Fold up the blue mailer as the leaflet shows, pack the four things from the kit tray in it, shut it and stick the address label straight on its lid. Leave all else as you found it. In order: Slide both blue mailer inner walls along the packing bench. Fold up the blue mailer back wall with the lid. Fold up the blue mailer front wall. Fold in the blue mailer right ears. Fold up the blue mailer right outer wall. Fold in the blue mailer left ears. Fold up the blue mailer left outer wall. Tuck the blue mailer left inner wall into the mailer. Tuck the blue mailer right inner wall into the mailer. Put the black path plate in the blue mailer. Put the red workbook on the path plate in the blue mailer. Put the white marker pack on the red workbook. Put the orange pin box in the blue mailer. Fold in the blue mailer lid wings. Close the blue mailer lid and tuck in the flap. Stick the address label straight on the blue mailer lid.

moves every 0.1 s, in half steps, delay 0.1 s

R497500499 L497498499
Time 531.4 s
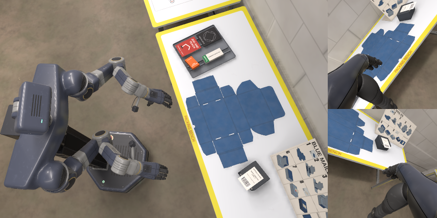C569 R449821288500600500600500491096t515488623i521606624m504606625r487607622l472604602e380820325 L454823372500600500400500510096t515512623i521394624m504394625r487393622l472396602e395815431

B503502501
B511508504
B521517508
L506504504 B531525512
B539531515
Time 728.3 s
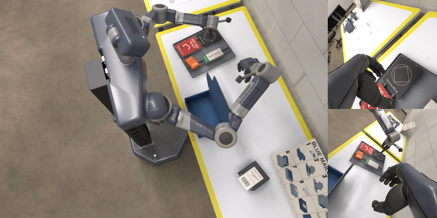C569 R561783393501600498471502596049t515514624i521577625m504578625r488579622l470592608e531766315 L531853509500600495518495402063t514504624i521426625m504426625r485429624l472424609e457795500

L518588536502454499500e564518444
L510562524502468499500
L502526508
L500502500499498498500
hold
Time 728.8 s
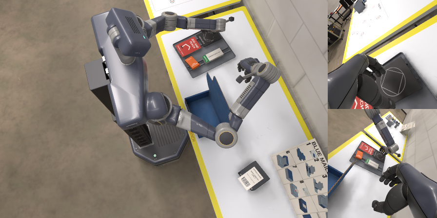C569 R561783393501600498471502596049t515514624i521577625m504578626r488579622l470592608e531766315 L535870516501600497545496411063t514504624i521426625m504426625r485429624l472424609e470799489

Lt500501500i500498500m500498500r500499499l500497500
Lt501510498i500485500m500487501r502490499l503496500
Li500489501m500485502r503484501l503486497
Li501485500m500485501r502484501l501487497
Li501485498m500484500r500485499l497487497
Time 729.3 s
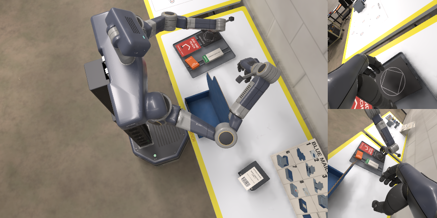C569 R561783393501600498471502596049t515514624i521577625m504578626r488579622l470592608e531766315 L535869516502600496545496411085t515513623i521414626m504413627r488417624l474414608e470799489

Li501485498m500484499r499484498l496488496
Li501485497m500484498r499485497l496488495
Li501485495m500485497r499485496l497488494
L497498499i501485494m500488498r499485495l497489493
Li501488495m500492499r499485494l497489493
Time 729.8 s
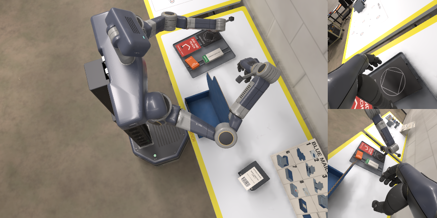C569 R561783393501600498471502596049t515514624i521577625m504578626r488579622l470592608e531766315 L535869516502600496545496411096t515514622i522390621m504388624r486392620l469394601e470799489

Lm500496499r499489496l497490493
Li501495498r500492497l498493494
Li500495498r500495498l499497497
Lt503501500i500498499r500498499l499498498
Lt500499500i500497498r500498499l499497497
Lt500499500
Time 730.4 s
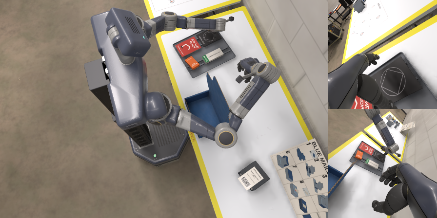C569 R561783393501600498471502596049t515514624i521577625m504578625r488579622l470592608e531766315 L535869516502600496545496411096t515515622i523377615m504382623r486376614l466384593e470799490

Ll500499499
hold
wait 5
L499518503500506500500t501499501l500499499
L500538504502512499500
L500546504502512499500t500499501
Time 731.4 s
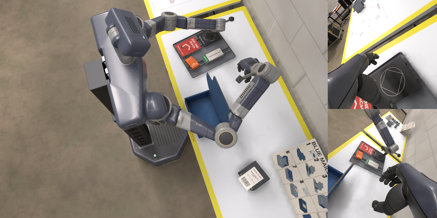C569 R561783393501600498471502596049t515514624i521577625m504578626r488579622l470592608e531766315 L535871516501600496543496410096t516513622i523374614m504382623r486375614l465382591e470799489

L499542503500508500500t499501500l499499499
L498524501
L499504498
L502498490
L505500484
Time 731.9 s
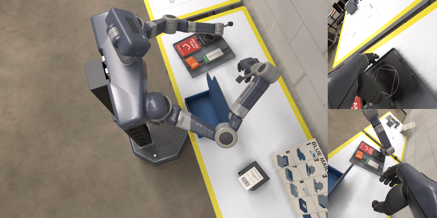C569 R561783393501600498471502596049t515514624i521577625m504578625r488579622l470592608e531766315 L536880517501600496538496407096t515514623i523374614m504382623r486375614l464380590e471801486

L503508487
L499514494m500501501
L498510496
hold
hold
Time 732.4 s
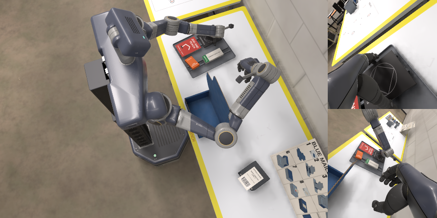C569 R561783393501600498471502596049t515514624i521577625m504578626r488579622l470592608e531766315 L537882515501600496538496407096t515514622i523374614m504381623r486375614l464380590e473802484

Lt498501499
Lt496495501
Lt495489503
Lt497491503
Lt498491502
Lt497490502
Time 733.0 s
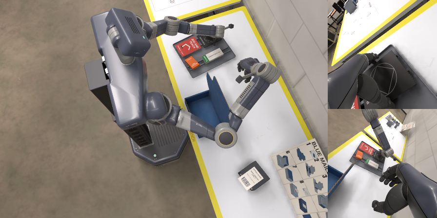C569 R561783393501600498471502596049t515514624i521577625m504578625r488579622l470592608e531766315 L537882515501600496538496407096t510506624i523374614m504382624r486375614l464380590e472802484

Lt496490501m500500499
Lt498492501
Lt501494501
Lt498495501m500505502
Lt499496501m500505502
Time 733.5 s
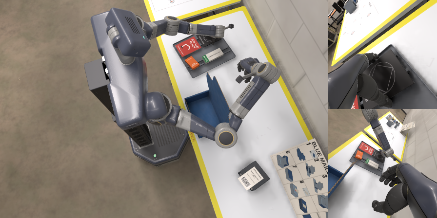C569 R561783393501600498471502596049t515514624i521577625m504578626r488579622l470592608e531766315 L537882515501600496538496407096t508500625i523374614m504377621r486375614l464380590e472802484

Lt500496501
hold
L497498499
L497496499
L497494499
hold
L497494499
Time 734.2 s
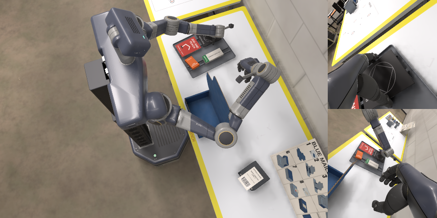C569 R561783393501600498471502596049t515514624i521577625m504578626r488579622l470592608e531766315 L537882515501600496538496407096t508500625i523374614m504378622r486375614l464380590e472802484

L497490499
L497478499
L497468499
L497474499
hold
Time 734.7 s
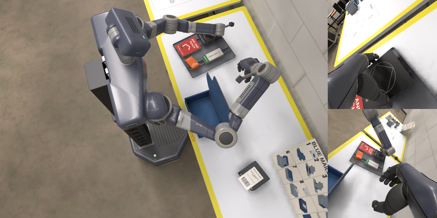C569 R561783393501600498471502596049t515514624i521577625m504578626r488579622l470592608e531766315 L537877515501600496538496407096t508500625i523374614m504378622r486375614l464380590e471801486

hold
hold
hold
L497484499e502490508
L496466497e495488513
L492436488500506500500e481488525
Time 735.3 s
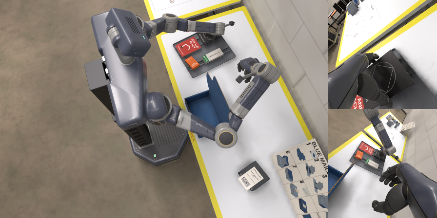C569 R561783393501600498471502596049t515514624i521577625m504578626r488579622l470592608e531766315 L537874515501600496538496407096t508500625i523374614m504378622r486375614l464380590e470800487

L483416470500514500500e467490532
L470430443502526499500e452504530
L459458417502538499500e445516520
L453478405503544501500e445522511
L453488400503546501500e453520505
